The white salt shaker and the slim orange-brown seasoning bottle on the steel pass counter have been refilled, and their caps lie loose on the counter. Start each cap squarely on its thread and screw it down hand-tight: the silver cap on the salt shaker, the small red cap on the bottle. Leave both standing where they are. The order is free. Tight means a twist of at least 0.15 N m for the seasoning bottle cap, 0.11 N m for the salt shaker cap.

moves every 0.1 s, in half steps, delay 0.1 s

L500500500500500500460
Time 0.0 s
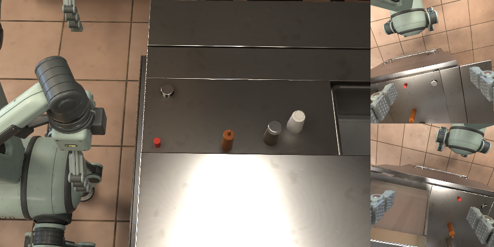C563 R457717342500600500501500600116e388696311 L445720427500600500501500600116e392698481

L512512493496488495460e506506511
R500500500500500500460 L533530483488468489460e516516526
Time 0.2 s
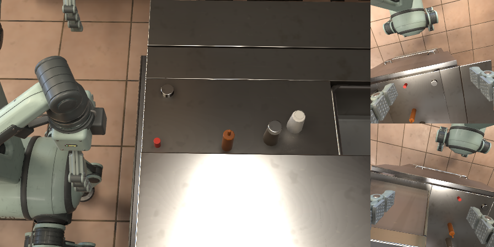C563 R457717342500600500501500600116e388696311 L445720427501600500500500600116e392698481

R505512509500498500460e509506492 L554550474479448484500e527530542
R514532520500494500460e525516480 L567564465469432479500e537546557
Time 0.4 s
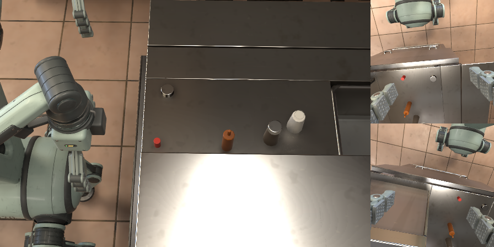C563 R457718342500600500501500600116e388696311 L450724425506600495484506599113e394700483

R522554533500490500500e541524471 L576570460462426479460e545556564
R529570544500488500500e554532468 L578570459456426482460e537554557
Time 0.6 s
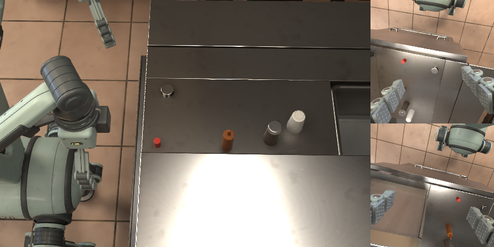C563 R459722345500600500498500600116e391698309 L457732420517598486459520589090e398705489

R531578550501486502460e561536473 L578570459452428486469
R532578551503486500460e552528488 L576570460447430489500
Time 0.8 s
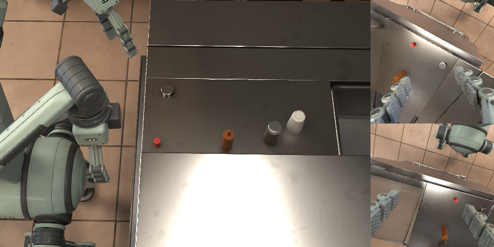C563 R461728349500600499495501600105e396701306 L464738417526594479443532576076e402710495

R532578548502486499460e539518504 L576570460442432493500e518542537
R531578550500486500460e536514512 L576570460439434496500
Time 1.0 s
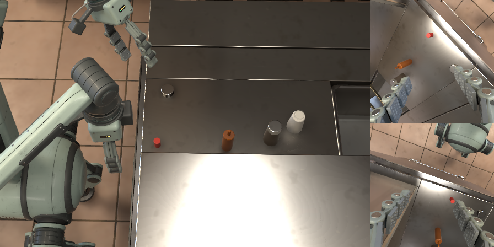C563 R466739356500600500488500599076e403704304 L475747411539586468425550543072e403713498

R533578553500486500500e538514515 L576570460435440500500
R532578551502486499500e539516519 L576568460432444502500
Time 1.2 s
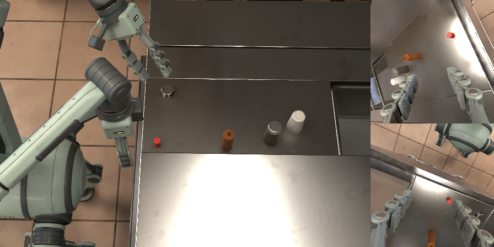C563 R469748362500600499482501598066e407706306 L483755407549577459419557510052e405717501

R527572545502486499500e537516519 L567564465437452505500e525520502
R523560538502488499500e531514516 L557554471444462505500e531524500
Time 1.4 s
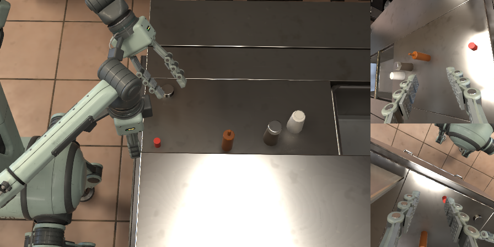C563 R472757367500600499477501597039e411708308 L491763403557567452419554479052e407719502

R521552535502490499500e528512518 L549546475450468505500e532518494
R521550532502492499500e528512518 L546544475451472507500e543536498
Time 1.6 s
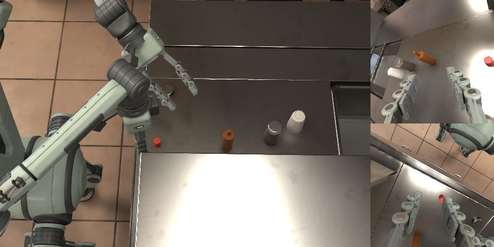C563 R475763371500600499473501596038e415709310 L497768400562558447422546458052e411722502

R521552532500492500500 L548546473448476509500e564580515
R522552533501490502500e540528514 L551548474445476509500e574616524
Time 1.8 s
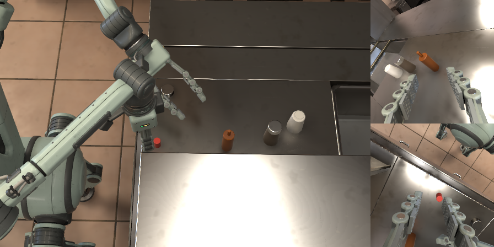C563 R477769375500600499470501595038e418711313 L502773396566550444426535443052e415725501

R521550535500490500500e543534508 L551546476447478508500
R519546529502492499500e534526513 L548540476450482508500
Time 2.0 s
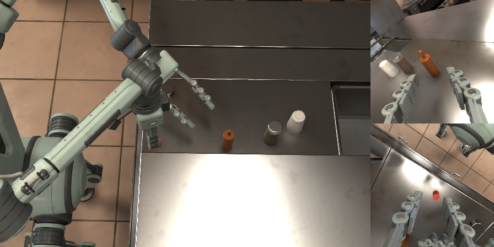C563 R480775379499600499466500594038e423713315 L508779393569541441430519431052e424737503

R512534521502494499500 L535530486461486506500
L517514496
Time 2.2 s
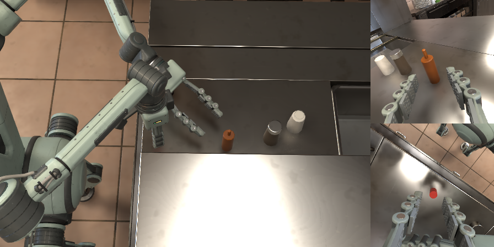C563 R481779382500600500463500593038e427716316 L513783391572533439434504425052e430750504

R501500502 L506502501496498498500
hold
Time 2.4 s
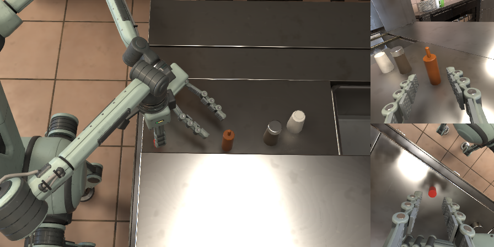C563 R482780382500600500463500593038e428717317 L514783391573530438435500424052e432757505

hold
R500524500 L512508490
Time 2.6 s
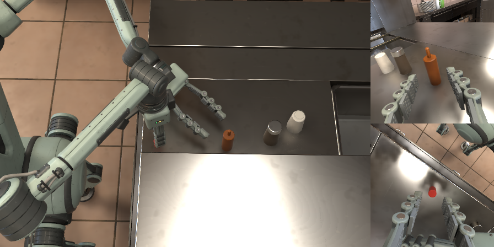C563 R482780382500600500463500593038e428717317 L514784391573530438436500424052e432757505

R500544500 L525516477
R500548500 L531520472
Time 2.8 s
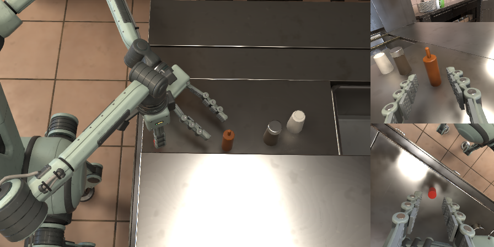C563 R482782382500600500463500593038e428718316 L515784390573530438435500424052e433758504

R500538500 L528518474
R500520500 L523514478
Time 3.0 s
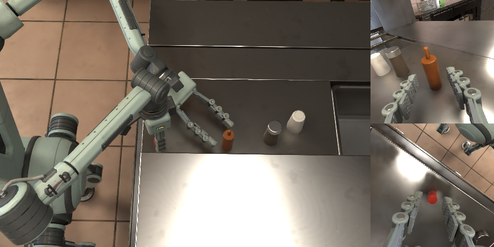C563 R482788382500600500463500593038e429720316 L519787387573530439436500424052e436759500

R500506500 L520512481e516504479
L512506490e508498488
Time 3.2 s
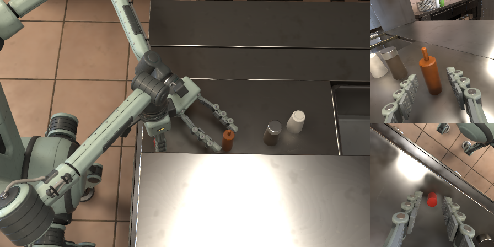C563 R482790382500600500463500593038e430720316 L522789384573530438435500424052e439761498

hold
L500500500
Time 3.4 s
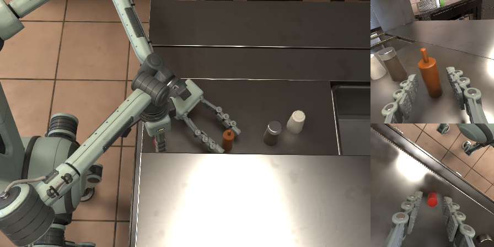C563 R482790382500600500463500593038e430720316 L523789383573530438435500424052e440761496

R500500500500500500463 L500500500500500500460
L500500500500500500460
L500500500500500500460
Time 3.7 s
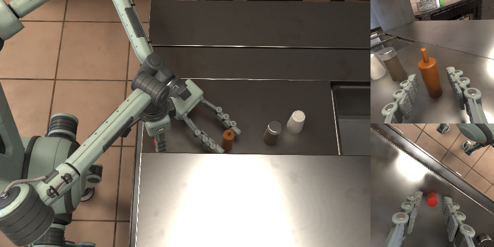C563 R482790382500600500463500593038e430720315 L523789383573530438435500424052e440761496

L500500500
hold
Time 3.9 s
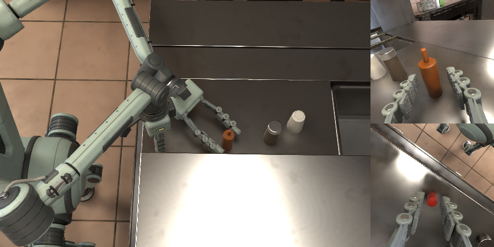C563 R482790383500600500463500593030e430720315 L523789383573530438436500424052e440761496

L500500500500500500460
L500500500500500500462
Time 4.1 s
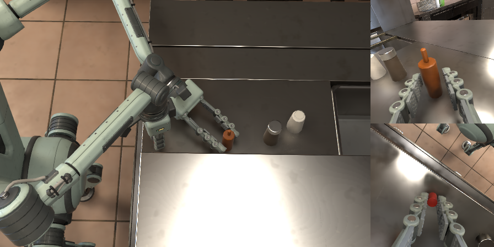C563 R482790383500600500463500593017e430720315 L523789383573530438436500424031e440761496

hold
hold
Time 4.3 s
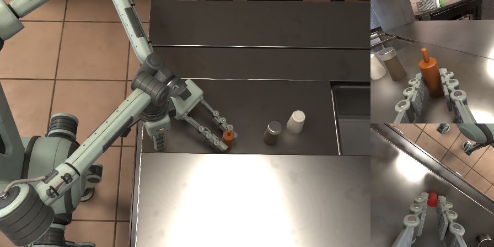C563 R482790383500600500463500593016e430720315 L523789383573530439436500424026e440761496

hold
hold
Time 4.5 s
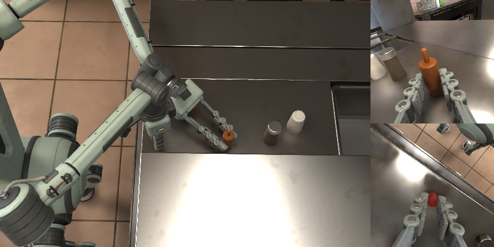C563 R482790383500600500463500593016e430720315 L523789383573530438436500424026e440761496

hold
R500472500e491488505 L483492501
R504444499e488482510 L461486503
